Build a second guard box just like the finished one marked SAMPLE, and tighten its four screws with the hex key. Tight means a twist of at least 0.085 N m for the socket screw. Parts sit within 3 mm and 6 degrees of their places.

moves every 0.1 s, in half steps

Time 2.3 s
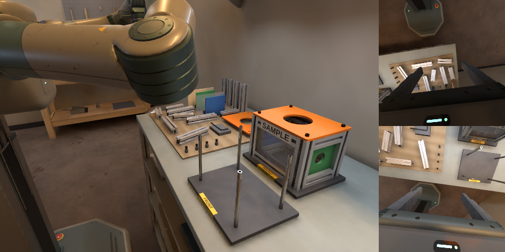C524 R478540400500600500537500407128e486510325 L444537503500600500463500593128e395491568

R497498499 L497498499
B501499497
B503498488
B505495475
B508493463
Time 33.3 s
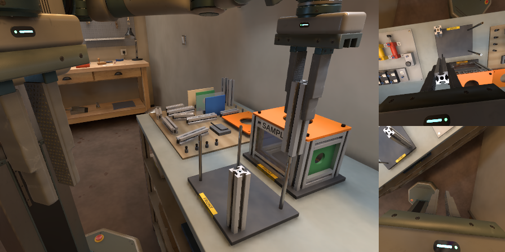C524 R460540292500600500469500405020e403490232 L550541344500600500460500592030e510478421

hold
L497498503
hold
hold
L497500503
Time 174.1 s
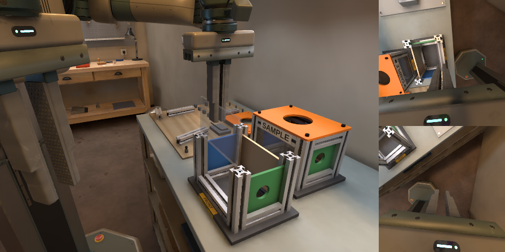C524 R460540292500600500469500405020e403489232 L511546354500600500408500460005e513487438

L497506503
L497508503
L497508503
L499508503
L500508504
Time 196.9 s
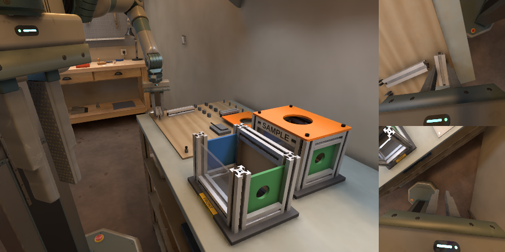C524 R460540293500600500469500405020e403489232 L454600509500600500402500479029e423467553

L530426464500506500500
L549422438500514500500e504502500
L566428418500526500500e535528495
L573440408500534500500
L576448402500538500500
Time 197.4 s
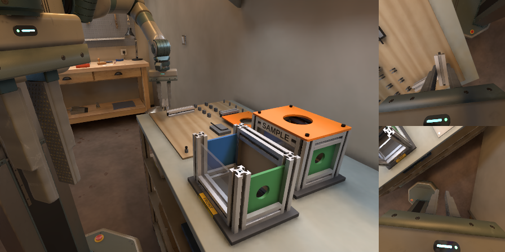C524 R460540293500600500469500405020e403489232 L467585494500600500400500495029e426469552

L575452398500538500500
L573456395500538500500
L570458392500540500500
L567460391499540498500
L564462390499540498500
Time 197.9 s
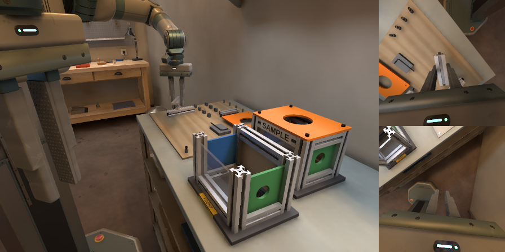C524 R460540293500600500469500405020e403489232 L483575471500600500403500525029e449481546

L561464387499538498500e621540432
L558464381500538500500e626540419
L558464380500540500500e623534412
L556468380500540500500e617530403
L554470381499540498500e607522401
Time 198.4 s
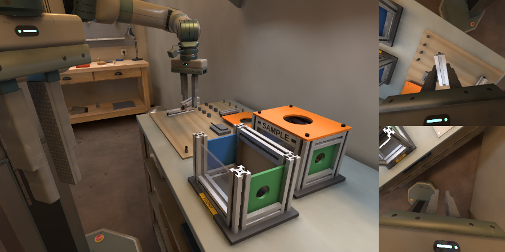C524 R460540293500600500469500405020e403489232 L497568444499600500415499553029e475489528

L551470380499538498500e602514395
L548472377499538498500e597510388
L547472376499540498500
L544476373499540498500
L540476370499540498500
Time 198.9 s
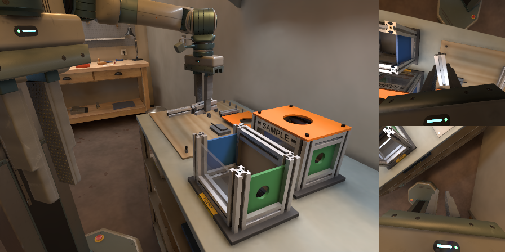C524 R460540293500600500469500405020e403489232 L508563417500600500435500576029e496491504

L535480368500538500500
L532480367500538500500
L528482369499534498500
L523486376497528499500
L518492395497520499500e527496395
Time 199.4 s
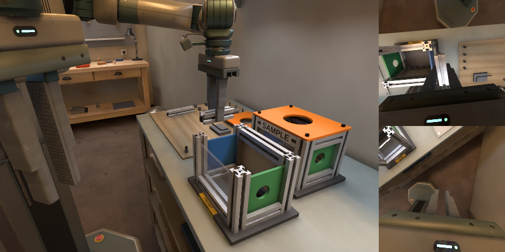C524 R460540293500600500469500405020e403489232 L515559388499600501457499590029e509492475

L512500420e518500417
L507502453e509502448
Le504502479
hold
hold
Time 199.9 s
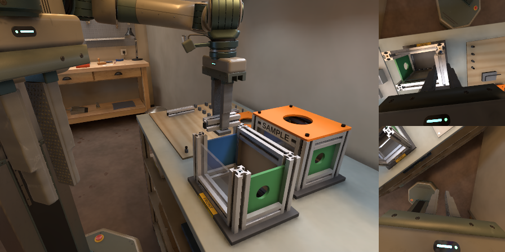C524 R460540293500600500469500405020e403489232 L517560379500600500460500592029e511491464

hold
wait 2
L499498503
L498498505
hold
hold
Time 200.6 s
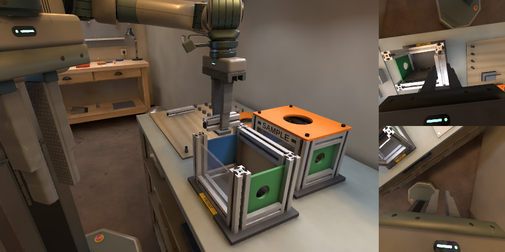C524 R460540293500600500469500405020e403489232 L517560380500600500460500592029e511491465

hold
hold
L499500503
L499504503500502500500
L497508503
L497510503
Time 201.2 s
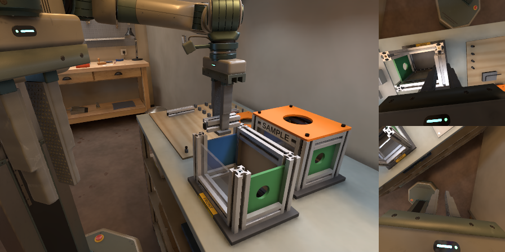C524 R460540293500600500469500405020e403489232 L517561380499600500460500592029e511492465

L496510502
L498510501
L498512501
L499512503
L499512503
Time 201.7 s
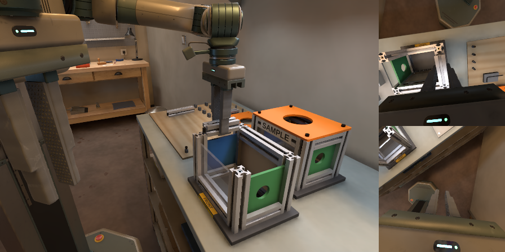C524 R460540293500600500469500405020e403489232 L516564380499600500461500592029e511494465

L499510503
L498510501
L498510501
L498510501
L498510501
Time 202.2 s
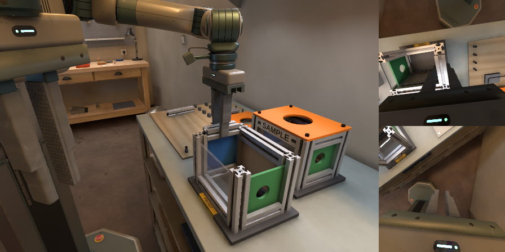C524 R460540293500600500469500405020e403489232 L517567380499600500461500592029e510495465

L499510503
L499510503
L499510503
L499510503
L499510503
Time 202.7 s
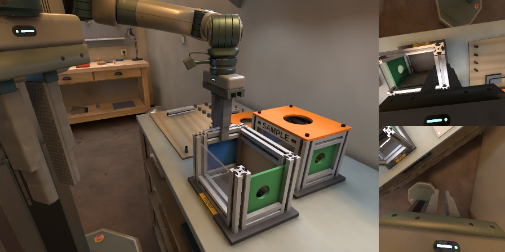C524 R460540293500600500469500405020e403489232 L517570380499600500461500592029e510497465

L499510503
L499508503
L499498503
hold
hold
L498498501
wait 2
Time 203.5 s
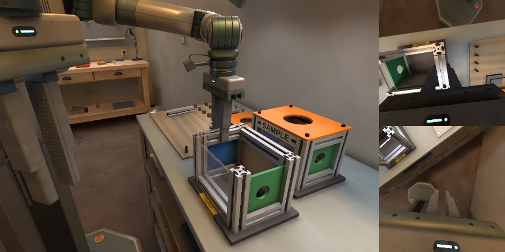C524 R460540293500600500469500405020e403489232 L517571380500600500460500592029e510497465

hold
L496504502
L497508503
hold
L497508503
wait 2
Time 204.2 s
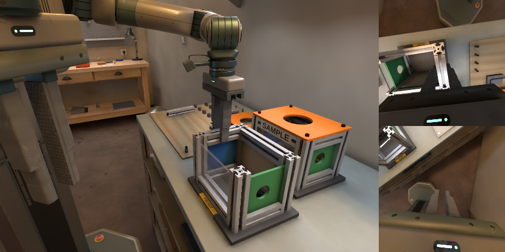C524 R460540293500600500469500405020e403489232 L517571380500600500461500592029e510497465

L497508503500500500515
L497502503
L498478501
L498446501
L498414505
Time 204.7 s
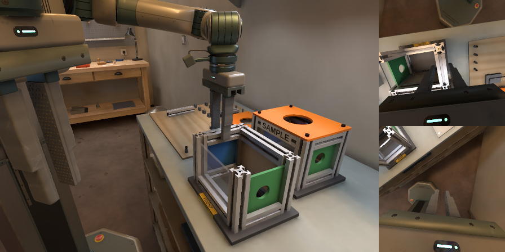C524 R460540293500600500469500405020e403489232 L517566380500600500461500592044e510496465

L497398517
L489420553
L480458592
L471492621501498502500
L466510629
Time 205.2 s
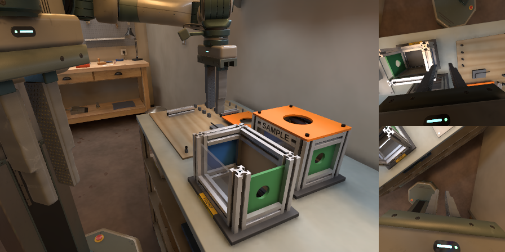C524 R460540292500600500469500405020e403489232 L513554396500600500460500592044e508488478

L466516629501498502500
L469518626
L469520621500498500500
L467524620
L465528621503496501500e430494606
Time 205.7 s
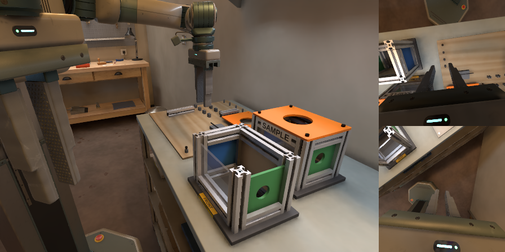C524 R460540293500600500469500405020e403489232 L507559423500600499459501591044e495489505

L463530622
L466530623
L466532623500498500500
L466532623
L465530621500498500500
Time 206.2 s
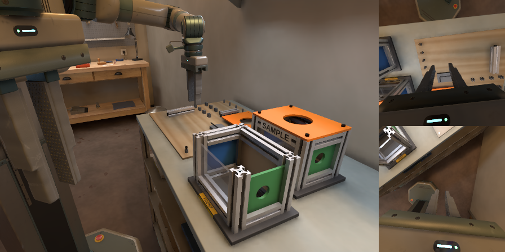C524 R460540293500600500469500405020e403489232 L499567450500600500457500590044e475487529

L465530621500498500500
L465532621500496500500
L467534620
L468536620
L467534620503498501500
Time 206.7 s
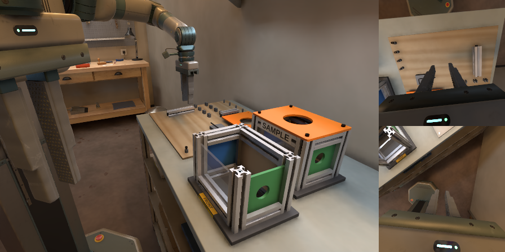C524 R460540293500600500469500405020e403489232 L492575477500600499455500590044e451480545

L464534619
L464536619502496499500
L463538618e419468525
L467540616e428472520
L469542611500498500500e442478513
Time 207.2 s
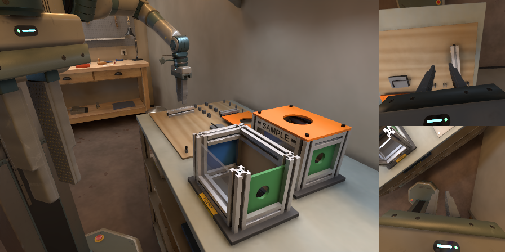C524 R460540293500600500469500405020e403489232 L485583504500600500454500589044e432472551

L476542592
L480536568
L489522538
hold
hold
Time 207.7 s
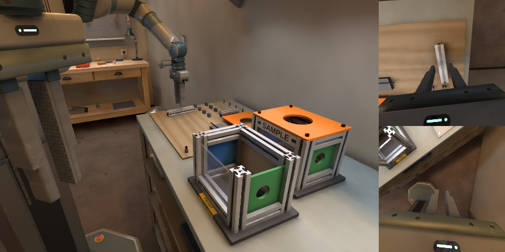C524 R460540293500600500469500405020e403489232 L482590515500600500453500588044e426469552

hold
hold
hold
L498498496
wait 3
L496516500
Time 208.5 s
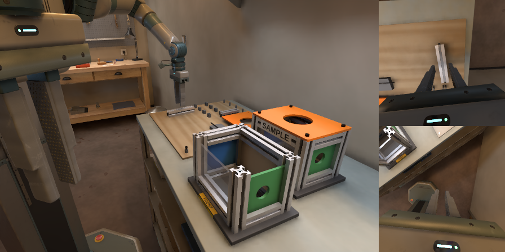C524 R460540293500600500469500405020e403489232 L482590515500600500453500588044e426470552

L496536502
L497554503
L497556503
L496544502
L496528502
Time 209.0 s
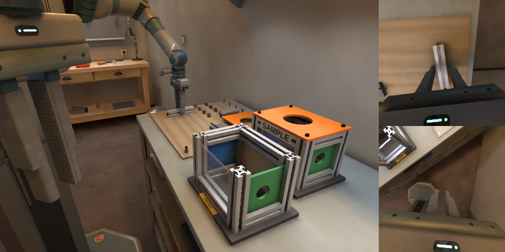C524 R460540293500600500469500405020e403489232 L482600515499600500453500588044e432473551

L497514499
L497504499
hold
L497498499500500500474
hold
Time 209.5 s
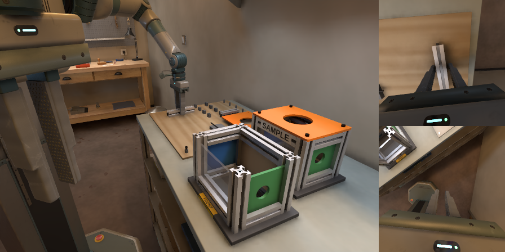C524 R460540293500600500469500405020e403489232 L482602515500600500453500588032e433474551

hold
hold
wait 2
L498472495
L500446485500496500500
L508422459499492498500
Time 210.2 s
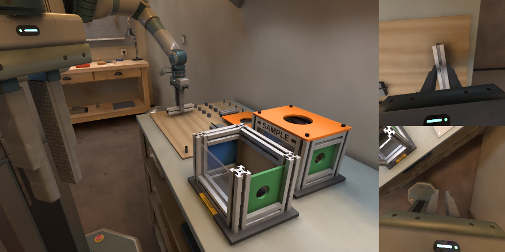C524 R460540293500600500469500405020e403489232 L482596514500600500452500588029e432472551

L514414430500486500500
L516416405500478500500
L519424391500470500500
L517434383500466500500
L519442377500464500500
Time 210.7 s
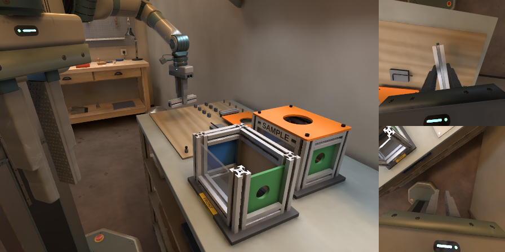C524 R460540293500600500469500405020e403489232 L486580492500600500436500576029e435474550

L518450375500464500500
L518456375500464500500
L518460375500464500500
L520462375499464498500e612534443
L521462372497462499500
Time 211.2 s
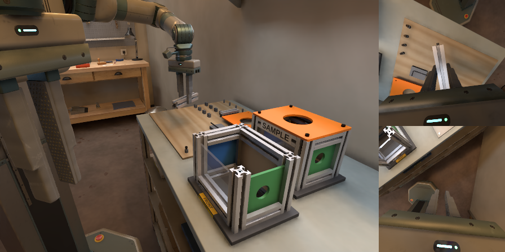C524 R460540293500600500469500405020e403489232 L491571465500600501417500556029e456483542

L521462372499462498500
L520464370500464500500
L521466367500464500500
L522470369498464501500
L521472372498464501500e602516386
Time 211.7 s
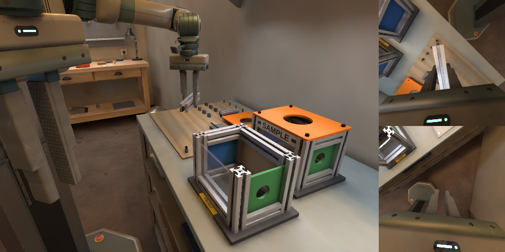C524 R460540293500600500469500405020e403489232 L496564438500600501405499533029e482489522

L523474371499464498500e596510382
L522476369499464498500
L521478367499462498500
L519478366499462498500
L519478366499464498500
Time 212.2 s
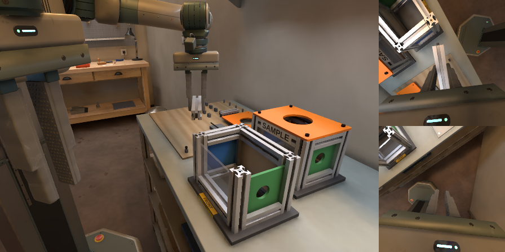C524 R460540293500600500469500405020e403489232 L502559406500600501400500501029e502492494

L520478368499464498500
L520480368497464499500
L521484367497464499500e534498366
L523486367499464498500
L526490368499466498500
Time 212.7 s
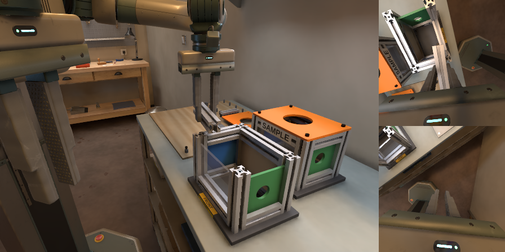C524 R460540293500600500469500405020e403489232 L507556379500600501403500476029e511492464

L525500370499470498500
L523508380497476499500
L518520404497484499500
L513526431
L508520464
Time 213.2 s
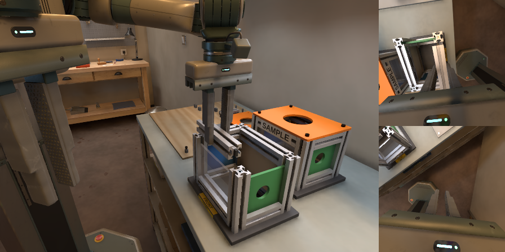C524 R460540292500600500469500405020e403489232 L511559354499600501408499460029e512494439

L503510488
hold
L500498504499500498500
L499498503
hold
